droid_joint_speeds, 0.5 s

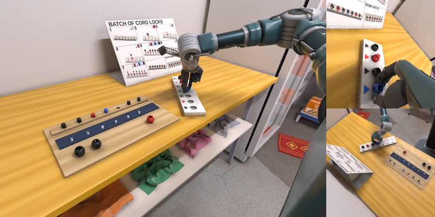R joints 109 57 -118 105 -117 91 -64, 544 -332 35, 0 0 -100, 38 -93 0, 19, tips 17 28 124, 24 62 125, 6 63 125, -10 42 58, -22 42 52. Torso joints 530. Base. Camera 138 249 367, 57 -62 -53, -71 -70 4

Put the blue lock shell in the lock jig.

[0.00, 0.00, 0.00, 0.00, 0.00, 0.00, 0.00, 0.75, -0.001, -0.019, 0.003, 0.002, 0.011, 0.003, 0.000, 0.010, 0.002, 0.000, 0.000, 0.000, 0.000, 0.000, 0.000, 0.000, 0.000, 0.000, 0.000]
